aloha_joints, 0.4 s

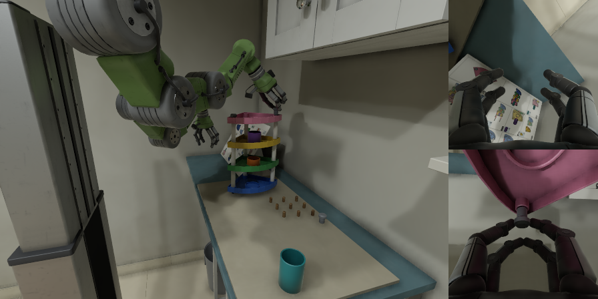R joints -50 37 46 36 118 106 95, 608 245 386, 66 6 -74, -8 100 0, 20, tips 18 -19 146, 18 17 146, -18 6 143, -18 -6 143. L joints 51 -6 37 91 126 143 25, 357 527 167, 16 14 -98, -66 75 0, 66, tips 18 41 147, 18 -41 147, -18 -41 147, -18 41 147. Torso joints 847. Base. Camera 147 -586 478, 25 92 -29, 96 -26 0
[0.893, -0.108, 0.651, 1.596, 2.193, 2.504, 0.431, 0.52, 0.018, 0.041, 0.147, 0.018, -0.041, 0.147, -0.018, -0.041, 0.147, -0.018, 0.041, 0.147, -0.870, 0.647, 0.807, 0.631, 2.068, 1.844, 1.656, 0.16, 0.018, -0.019, 0.146, 0.018, 0.017, 0.146, -0.018, 0.006, 0.143, -0.018, -0.006, 0.143, 0.847, 0.000, 0.000, 0.000]

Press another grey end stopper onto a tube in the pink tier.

[0.893, -0.108, 0.651, 1.596, 2.193, 2.504, 0.431, 0.52, 0.019, 0.041, 0.147, 0.018, -0.041, 0.147, -0.018, -0.041, 0.147, -0.018, 0.041, 0.147, -0.869, 0.636, 0.802, 0.639, 2.073, 1.833, 1.664, 0.04, 0.018, -0.008, 0.142, 0.018, 0.001, 0.140, -0.018, -0.002, 0.140, -0.018, 0.001, 0.140, 0.847, 0.000, 0.000, 0.000]
